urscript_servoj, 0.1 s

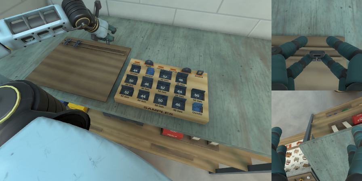R joints 102 90 -74 123 106 -114 -54, 332 -370 186, 0 0 -100, 0 100 0, 112, tips 19 -66 131, 19 66 131, -19 66 131, -19 -66 131. L joints 97 101 -95 123 -119 61 -41, 478 475 106, 63 22 -74, 35 -94 3, 30, tips 19 23 131, 19 -23 131, -19 -15 131, -19 16 132. Torso joints 575. Base. Head 36 56. Camera 109 42 464, 45 33 -83, 59 -81 0
servoj([1.7852, 1.5774, -1.2848, 2.1467, 1.8581, -1.9876, -0.9404]) # right
rq_move(0) # right
set_thumb([0.019, -0.066, 0.131]) # right
set_index([0.019, 0.066, 0.131]) # right
set_middle([-0.019, 0.066, 0.131]) # right
set_ring([-0.019, -0.066, 0.131]) # right
servoj([1.6940, 1.7715, -1.6577, 2.1397, -2.0851, 1.0700, -0.7107]) # left
rq_move(187) # left
set_thumb([0.019, 0.023, 0.131]) # left
set_index([0.019, -0.023, 0.131]) # left
set_middle([-0.019, -0.015, 0.131]) # left
set_ring([-0.019, 0.016, 0.132]) # left
set_torso([0.575])
set_base([0.000, 0.000, 0.0000])
set_head([0.6282, 0.9763])

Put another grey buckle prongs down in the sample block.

servoj([1.7854, 1.5785, -1.2846, 2.1474, 1.8588, -1.9875, -0.9409]) # right
servoj([1.6838, 1.5894, -1.6260, 2.1736, -2.0786, 1.2115, -0.5106]) # left
rq_move(188) # left
set_index([0.019, -0.022, 0.131]) # left
set_middle([-0.019, -0.009, 0.129]) # left
set_ring([-0.019, 0.010, 0.129]) # left
set_base([0.000, 0.000, -0.0002])
